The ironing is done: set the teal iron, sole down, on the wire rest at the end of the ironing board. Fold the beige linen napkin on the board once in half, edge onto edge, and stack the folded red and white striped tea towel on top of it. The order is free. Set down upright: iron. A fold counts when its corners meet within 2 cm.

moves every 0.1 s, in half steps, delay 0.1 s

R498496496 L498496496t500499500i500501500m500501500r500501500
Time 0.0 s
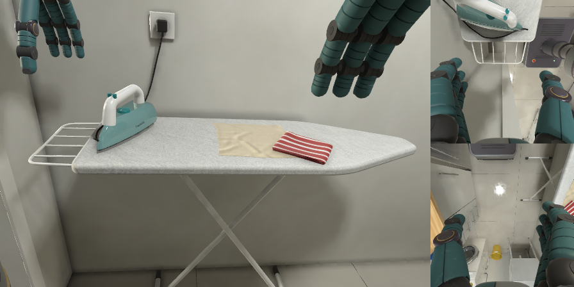C526 R552520334499600500491500600202t500381732i537616735m500616735r463616735e481376270 L390532448500600501510501401202t500620732i537383734m500383734r463383734e389354383

R494500506500504500500t500506500i500494500m500494500r500494500 L502496499500496500500t500494500i500506500m500506500r500506500
R489506517500510500500t500511500i500489500m500489500r500489500 L508498503500490500500t500488500i500512500m500512500r500512500
R483514536500518500500t500511500i500489500m500489500r500489500 L517500507500482500500t500489500i500512500m500512500r500512500
R477520551502526499500t500509499i500489499m500489499r500489499 L528500510500476500500t500491500i500511500m500511500r500511500
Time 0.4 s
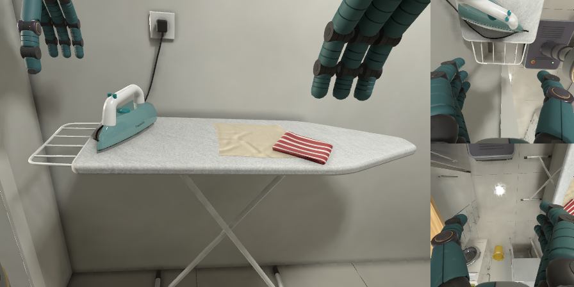C526 R551521336499600500496500600190t500389732i537607735m500607735r463607735e481377271 L391532448500600501515501401189t500611732i537393735m500393735r463393735e390354383

R472526562502532499500t500507499i500489499m500489499r500489499 L535498511500470500500t500493500i500511500m500511500r500511500
R470530568501536497500t500506500i500489500m500489500r500489500 L538498512502466499500t500494500i500511500m500511500r500511500
R468530571499536498500t500507500i500488500m500488500r500488500 L538498512502464499500t500494500i500511500m500511500r500511500
R466530572502536499500t500508500i500487500m500487500r500487500 L539500513501464497500t500493500i500511500m500511500r500511500
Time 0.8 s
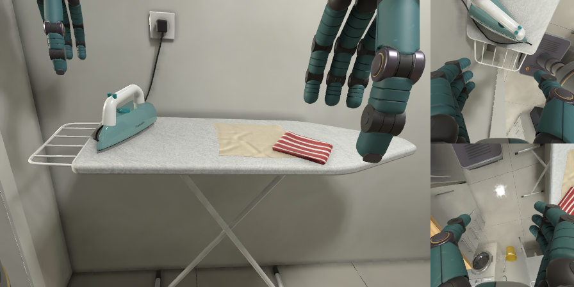C526 R546528350500600500520500598168t500398732i537593735m500593735r463593735e479379282 L398533451499600501537501407167t500602733i537407735m500407735r463407735e391355386

R468530571502536499500t500508500i500488500m500488500r500488500 L541500513499466498500t500492500i500511500m500511500r500511500
R468532571504536498500t500509500i500488500m500488500r500488500 L541498513499466498500t500491499i500511500m500511500r500511500
R468532571504536498500t500509499i500488500m500488500r500488500 L541498513502464499500t500491499i500511500m500511500r500511500
R468530571504536498500t500510499i500488500m500488500r500488500 L539498513502464499500t500490499i500512500m500512500r500512500
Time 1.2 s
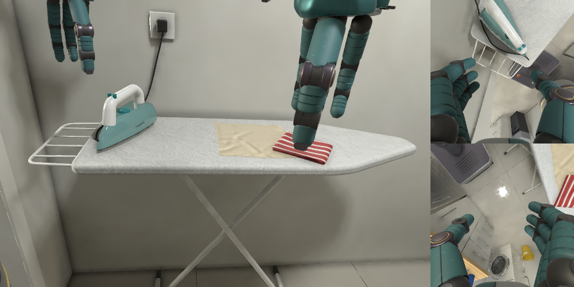C526 R539535365500600500546500589142t500408732i537578734m500578734r463578734e476384296 L407533454499600500560500420144t500592732i537421735m500421735r463421735e392356389

R467528570502534499500t500511500i500488500m500488500r500488500 L540500511502466499500t500490500i500512500m500512500r500512500
R468530571502534499500t500511500i500488500m500488500r500488500 L541500513501466497500t500489500i500512500m500512500r500512500
R468532571504536498500t500512500i500488500m500488500r500488500 L541500513501464497500t500489500i500512500m500512500r500512500
R468532571503536496500t500512500i500488500m500488500r500488500e469538570 L539498513502464499500t500489500i500512500m500512500r500512500
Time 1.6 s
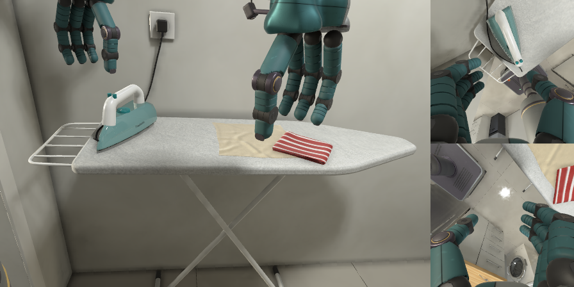C526 R533542380500600499568501573115t500420732i537563734m500563734r463563734e473391310 L416534457499600500579500439117t500581732i537435735m500435735r463435735e394358393

R468530571503536496500t500511500i500488500m500488500r500488500e468540569 L538498512502466499500t500489500i500512500m500512500r500512500
R466530572504536498500t500512500i500488500m500488500r500488500e469544566 L539498513502466499500t500489500i500512500m500512500r500512500
R469530570504536498500t500512500i500488500m500488500r500488500 L536498513501466497500t500488500i500512500m500512500r500512500
R469530570504536498500t500512500i500488500m500488500r500488500 L534498509501470497500t500488500i500505500m500505500r500505500
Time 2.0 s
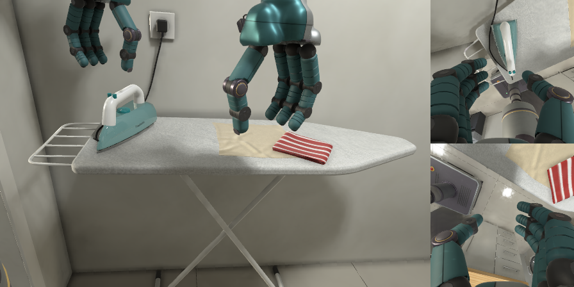C526 R527549396500600499586500552087t500433732i537548735m500548735r463548735e466399324 L424534461499600500592501462090t500568732i537450735m500450735r463450735e396359396

R468530571504536498500t500512500i500495500m500495500r500495500 L527498508502476499500t500488500i500506500m500506500r500506500
R468530571504536498500t500512500i500495500m500495500r500495500 L519498506502484499500t500488500i500503500m500503500r500503500
R468530571503536496500t500512500 L510498502499492498500t500488500
R468530571503536496500t500512500 L501496497499498498500t500499500i500501500m500501500r500501500
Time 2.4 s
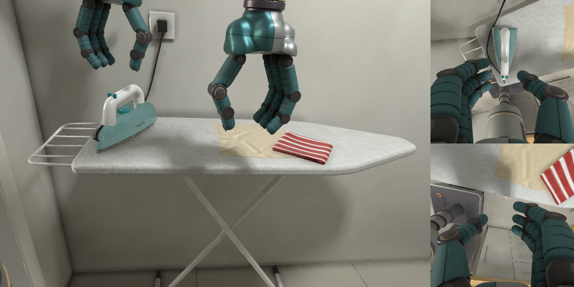C526 R521556411500600499596500527064t500447732i537539734m500539734r463539734e461409336 L429534463499600500597501477070t500554732i537457735m500457735r463457735e398361399

R467530567504534498500t500501500 L498496496t500495499i500504499m500504499r500504499
R472528562505530497500t500505498i500496499m500496499r500496499 L498496496502500499500t500497500i500501500m500501500r500501500
R478520548505524497500t500503500i500499500m500499500r500499500 Lt500495500
R484512533504516498500t500505500i500501500m500501500r500501500 Lt500499500
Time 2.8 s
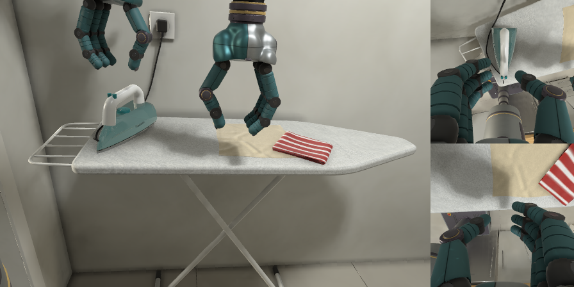C526 R515562425501600499600499503054t500454731i537536734m500536734r463536734e455422345 L430534463500600500597500478062t500549732i537459734m500459734r463459734e398361399

R491504518504510498500 Lt500493498i500503499m500503499r500503499
Ri500499500m500499500r500499500 Lt500498500i500499500m500499500r500499500
Rt500509498i500495499m500495499r500495499
Rt500502500i500499500m500499500r500499500
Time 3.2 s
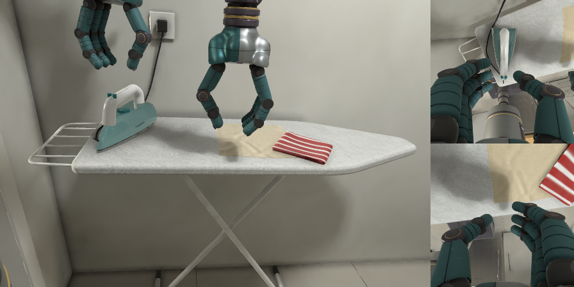C526 R514564429502600499600498496051t500458732i537537734m500537734r463537734e453426348 L430534463500600500597500478058t500545731i537459734m500459734r463459734e398361399

R498496496i500502501m500502501r500502501
Ri500503501m500503501r500503501
hold
R497494495 L495494496
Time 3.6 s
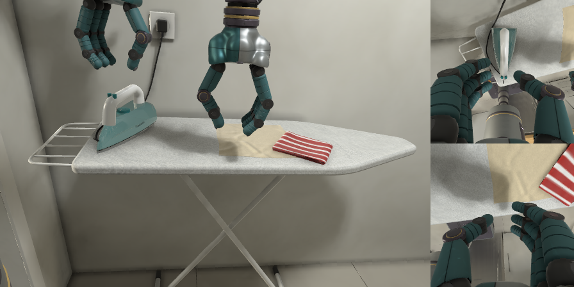C526 R514564429502600500600498496048t500461731i537537735m500537735r463537735e453425348 L430534463500600500597500478060t500546732i537458735m500458735r463458735e398361399

hold
L497494495
hold
hold
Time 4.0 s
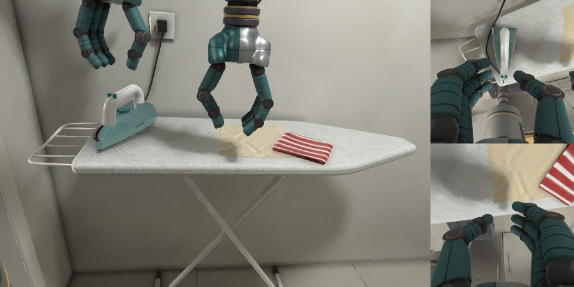C526 R514564428502600500600498496049t500461731i537537735m500537735r463537735e453425348 L429534462500600500597500478060t500546732i537458735m500458735r463458735e398361398

L501514497t500498500i500503500m500503500r500503500
L502534495i500501500m500501500r500501500
L503554494t500493498i500504499m500504499r500504499
L503560494500500500500t500497500i500502500m500502500r500502500
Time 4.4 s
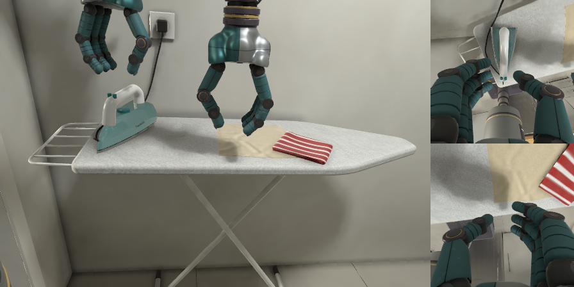C526 R514564428502600500600498496049t500461731i537537735m500537735r463537735e453425348 L430539462500600500597500478057t500544732i537459735m500459735r463459735e399362401

L503556494t500495499i500503499m500503499r500503499
L502548495t500500501i500501500m500501500r500501500
L500542496t500497500i500502500m500502500r500502500e509530543
L498540496t500492498i500504499m500504499r500504499e508530541
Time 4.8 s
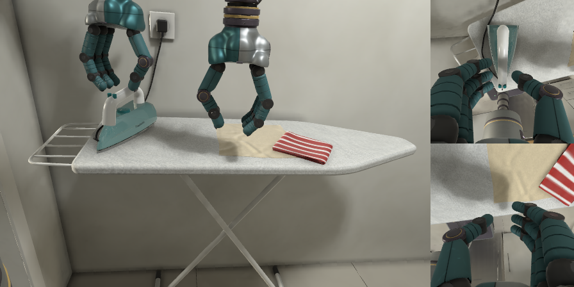C526 R514564428502600500600498496049t500461731i537537735m500537735r463537735e453425348 L431551462500600499597500478051t500541731i537462734m500462734r463462734e403368410

L496536497t500501501i500499501m500499501r500499501e511528537
L499530498t500503501e514524531
L498516496
Li500499500m500499500r500499500
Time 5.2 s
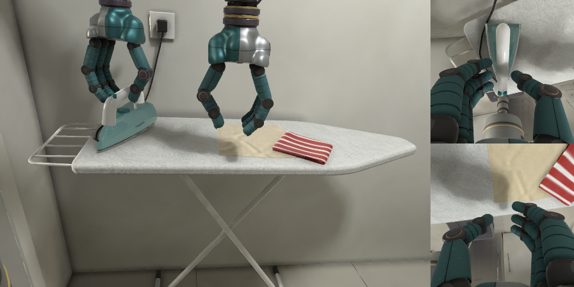C526 R514564428502600500600498496049t500461731i537537735m500537735r463537735e453425348 L431559462500600499597500478050t500540732i537462735m500462735r463462735e405373417

hold
Lt500498500i500503500m500503500r500503500
Lt500495500i500505500m500505500r500505500
Li500505500m500505500r500505500
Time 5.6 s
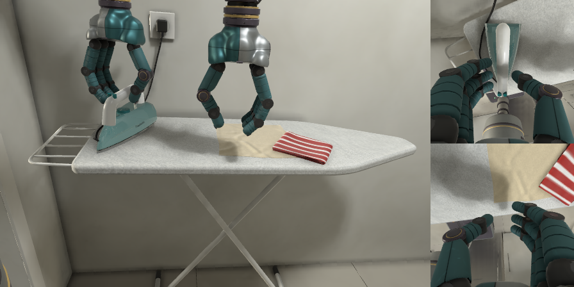C526 R514564428502600500600498496049t500461731i537537735m500537735r463537735e453425348 L431559461500600500597500478049t500540732i537463735m500463735r463463735e405373417

Lt500496500i500505500m500505500r500505500
Lt500496500i500505500m500505500r500505500
Lt500496500i500505500m500505500r500505500
Lt500496500i500505500m500505500r500505500
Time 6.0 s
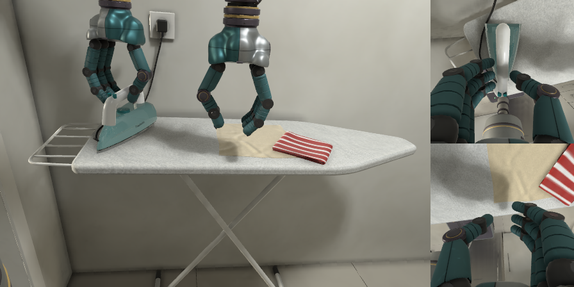C526 R514564428502600500600498496049t500461731i537537735m500537735r463537735e453425348 L431559462500600500597500478037t500534732i537469735m500469735r463469735e405373417

Lt500496500i500505500m500505500r500505500
Lt500496500i500505500m500505500r500505500
Lt500496500i500505500m500505500r500505500
Lt500496500i500505500m500505500r500501500
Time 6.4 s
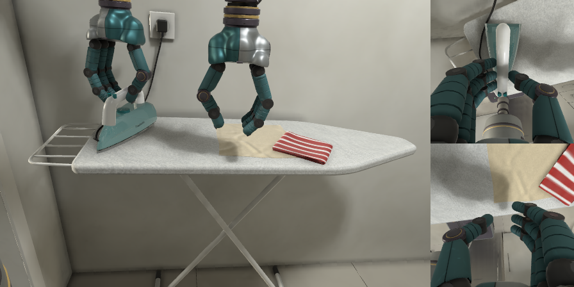C526 R514564428502600500600498496049t500461731i537537735m500537735r463537735e453425348 L431559462500600500597500478027t500530732i537475735m500475735r463474735e405373417

Lt500501500i500501500m500501500r500501500
Lt500494498i500503499m500503499r500504499
L499498498t500487495i500506497m500506497r500508497
Lt500482493i500509496m500509496r500510496
Li500508497
Lt500484494i500508497m500509497
Lr500509497
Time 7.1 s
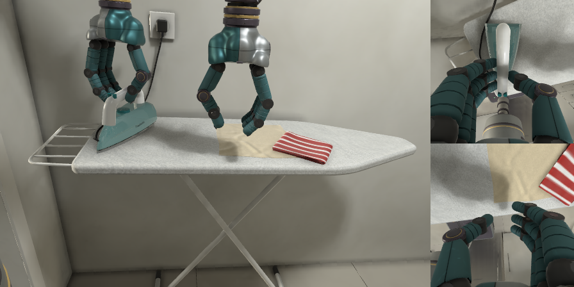C526 R514564428502600500600498496049t500461731i537537735m500537735r463537735e453425348 L431560462500600500597500478023t500528731i537477734m500477734r463476734e405373417

hold
L499492498
L498478496
L496462497
L491450496500504500500
L486450494499510498500
L484456491499520498500
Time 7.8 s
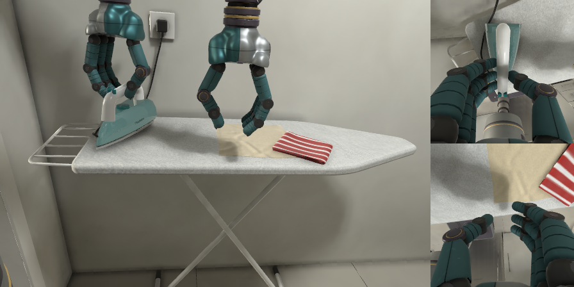C526 R514564429502600500600498496049t500461731i537537735m500537735r463537735e453425348 L430555462500600500597500477024t500528731i537477734m500476734r463476734e403370414

L485466492500528500500
L483476493500534500500
L482482491500538500500
L477484492499538498500
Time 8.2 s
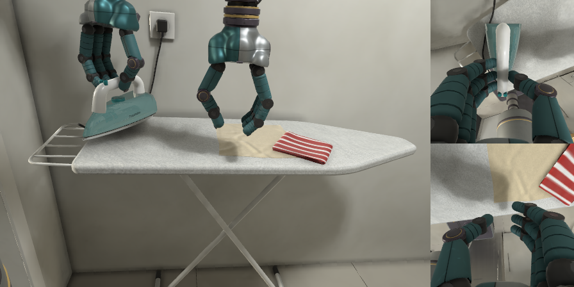C526 R514564428502600500600498496049t500461731i537537735m500537735r463537735e453425348 L427550460500600500591500459024t500528731i537477734m500476734r463476734e400367409

L477482490500538500500
L474482489500538500500
L477484490498538501500
L477484490498536501500
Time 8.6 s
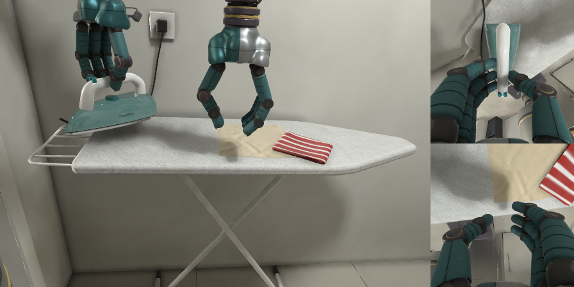C526 R514564428502600500600498496049t500461731i537537735m500537735r463537735e453425348 L423549459500600500576500435024t500528731i537477734m500476734r463476734e398365407

L477484490500536500500
L477484490500536500500
L475484491500536500500
L477484490498536501500
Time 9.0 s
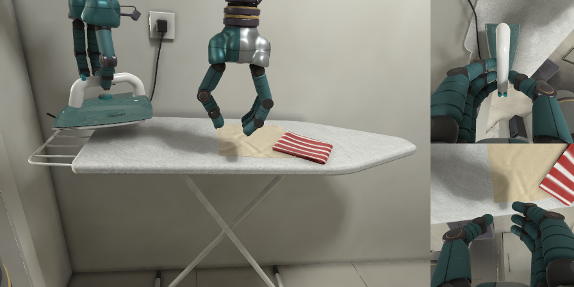C526 R514564428502600500600498496049t500461731i537537735m500537735r463537735e453425348 L418548457500600500556500417024t500528731i537477734m500476734r463476734e397364405

L478486489499538498500
L482488491499538498500
L486488494500538500500
L488488495500538500500
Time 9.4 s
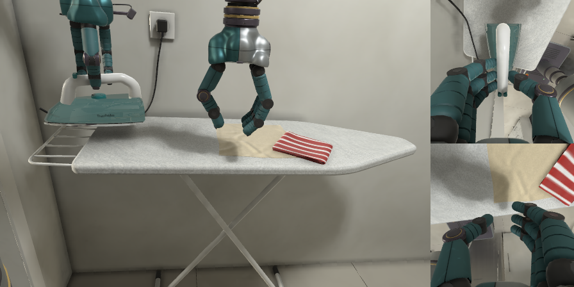C526 R514564428502600500600498496049t500461731i537537735m500537735r463537735e453425348 L414547456501600500531499405024t500528731i537477734m500476734r463476734e395363403

L487488493500538500500
L487488493500536500500
L486488494500536500500
L488488495500538500500
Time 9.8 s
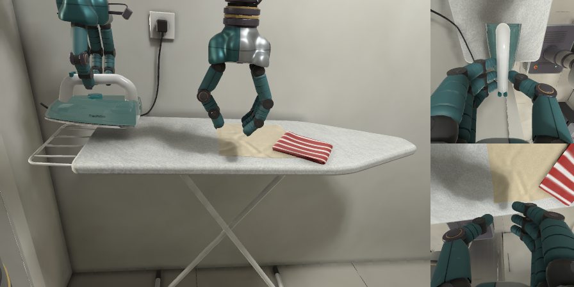C526 R514564428502600500600498496049t500461731i537537735m500537735r463537735e453425348 L412547455500600500504500400024t500528731i537477734m500476734r463476734e395363402

L489488492500538500500
L489488492500538500500
L487490493500538500500
L488490495499538498500
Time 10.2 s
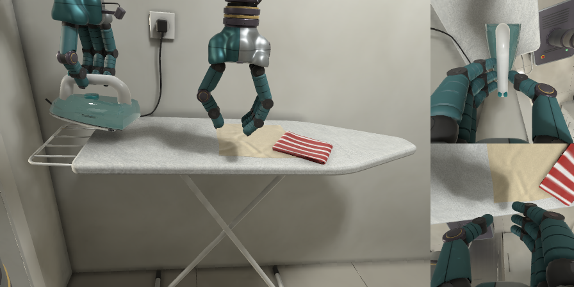C526 R514564428502600500600498496049t500461731i537537735m500537735r463537735e453425348 L410547455500600500476500403024t500528731i537477734m500476734r463476734e394362402

L488490495499536498500
L488490495500536500500
L486490494500538500500
L480492492500538500500
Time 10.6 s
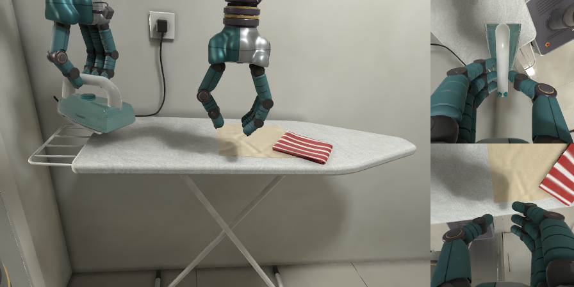C526 R514564428502600500600498496049t500461731i537537735m500537735r463537735e453425348 L408547454500600500451500413024t500528731i537477734m500476734r463476734e394362401

L473494492500538500500
L469496492500538500500
L468496490500538500500
L468496490499538498500
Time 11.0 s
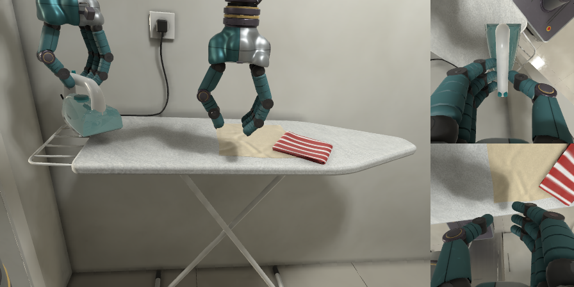C526 R514564428502600500600498496049t500461731i537537735m500537735r463537735e453425348 L403548453500600500429500430024t500528731i537477734m500476734r463476734e393362401

L468498490500538500500
L468498490500538500500e483510511
L468498490500538500500e483510511
L463496490500542500500e483510511
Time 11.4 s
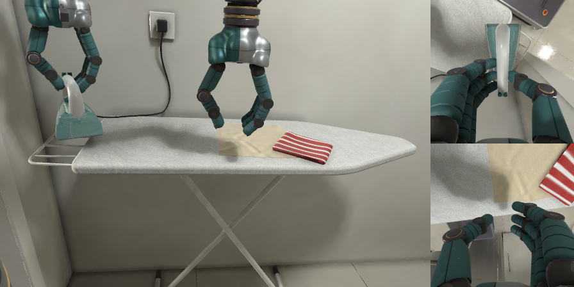C526 R514564428502600500600498496049t500461731i537537735m500537735r463537735e453425348 L397550452500600500413500451024t500528731i537477734m500476734r463476734e392363402

L463498490500542500500e488510511
L469496492502534499500e491510509
L473496492500530500500e493510508
L478492493500522500500e495510507
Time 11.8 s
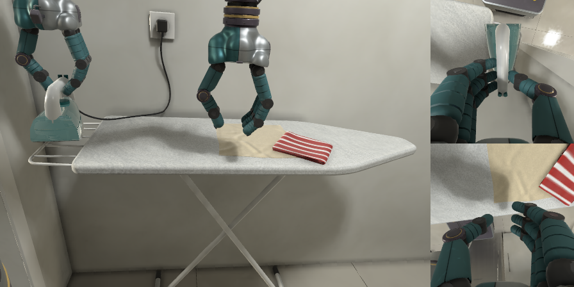C526 R514564428502600500600498496049t500461731i537537735m500537735r463537735e453425348 L391552450500600500403500477024t500528731i537476734m500476734r463477734e389363403

L486492494500516500500e495508507
Le500504504
hold
hold
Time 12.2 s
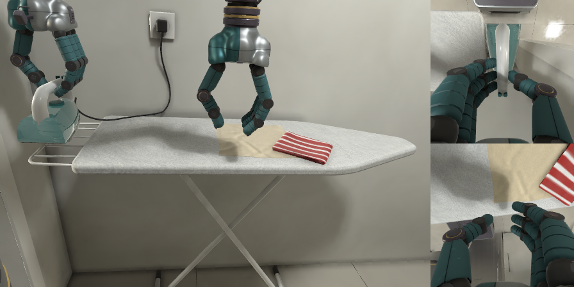C526 R514564428502600500600498496049t500461731i537537735m500537735r463537735e453425348 L387553450500600499401500489024t500528731i537476734m500476734r463477734e388364404

L498488496
L498490496500502500500
L501502497
L505516497
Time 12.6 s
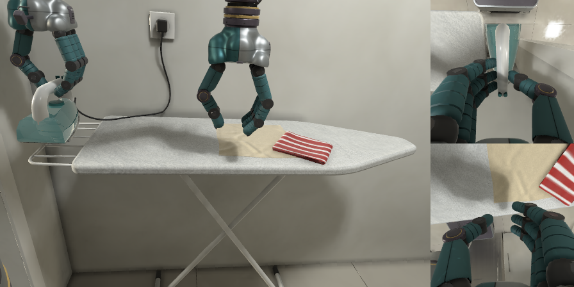C526 R514564428502600500600498496049t500461731i537537735m500537735r463537735e453425348 L388553450500600500401500489024t500528731i537476734m500476734r463477734e388364404

L504528498
L501530497
L498524496
L500514496
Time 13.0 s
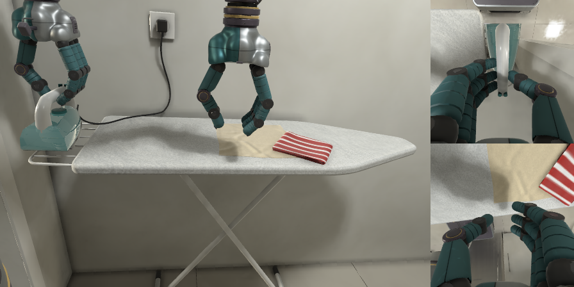C526 R514564428502600500600498496049t500461731i537537735m500537735r463537735e453425348 L388560450500600499401500490024t500528731i537476734m500476734r463477734e387368410

L500508496
L498506496
L498502496
hold
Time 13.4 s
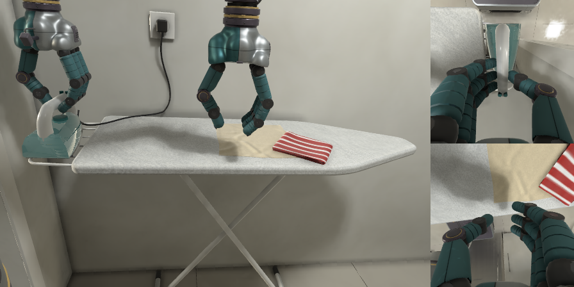C526 R514564428502600500600498496049t500461731i537537735m500537735r463537735e453425348 L389564450500600499401500490024t500528731i537476734m500477734r463477734e386371415

L499494498
hold
L499502498t500488496i500507498m500507498r500506499
Lt500496498i500502499m500502499r500502499
L499500498t500501500i500499500m500499500r500499500
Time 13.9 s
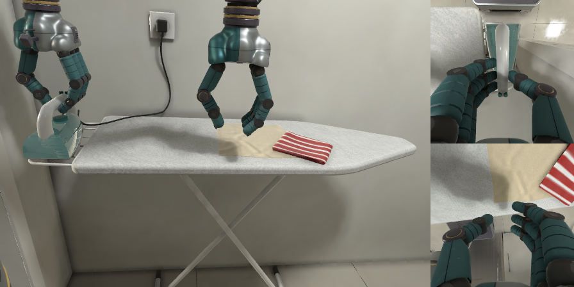C526 R514564428502600500600498496049t500461731i537537735m500537735r463537735e453425348 L388564450500600500401500490023t500528731i537476734m500477734r463477734e386371415

Lt500501500i500498500m500498500r500499500
Lt500502500i500498500m500498500r500498500
Lt500502500i500497500m500497500r500497500
Lt500506500i500493500m500493500r500492500
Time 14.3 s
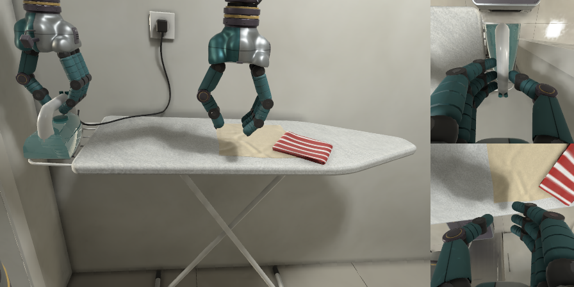C526 R514564428502600500600498496049t500461731i537537735m500537735r463537735e453425348 L389565450500600499401500490027t500531731i537475734m500475734r463476734e386372415

Lt500511500i500489500m500488500r500488500
Lt500508500
Li500494500
hold
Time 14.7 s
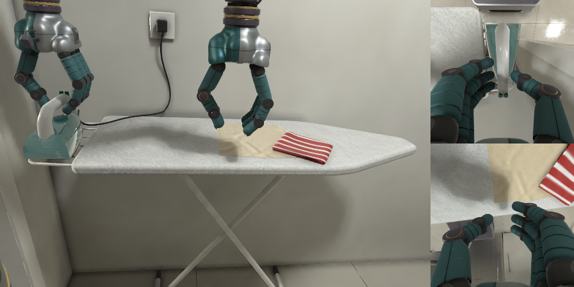C526 R514564428502600500600498496049t500461731i537537735m500537735r463537735e453425348 L389565450500600499401500490047t500539731i537465734m500464734r463465734e386372416

hold
L498494496
L498478496
L499456498
L499430498
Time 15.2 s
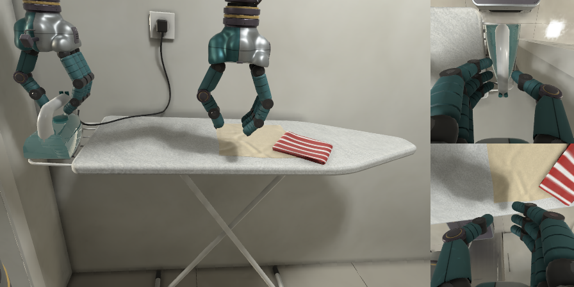C526 R514564428502600500600498496049t500461731i537537735m500537735r463537735e453425348 L389564450500600499401500490050t500540731i537463734m500462734r463463734e386371414

L503414501
L526416511500502500500
L552430522499506498500
L580460532497508499500
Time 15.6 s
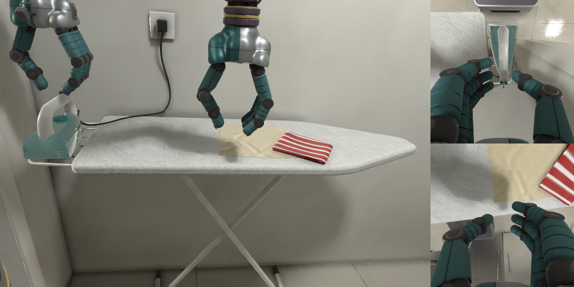C526 R514564428502600500600498496049t500461731i537537735m500537735r463537735e453425348 L392547451500600500400500491050t500540731i537463734m500462734r463463734e391360398

L596484540497508499500
L606498542499508498500
L608498542501510497500
L608498538501510497500
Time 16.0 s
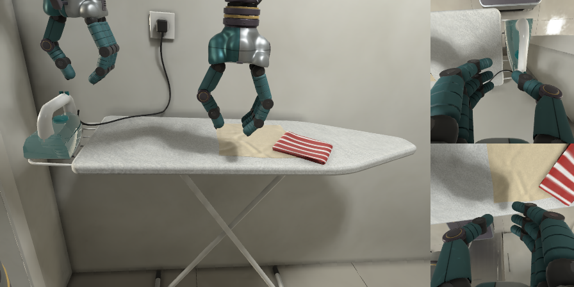C526 R514564429502600500600498496049t500461731i537537735m500537735r463537735e453425348 L409544458500600499400500496050t500540731i537462734m500462734r463463734e393362401

L606498539501510497500
L607500541503510496500e511536555
L606502542503508496500e513540559
L605508540503508496500e518544560
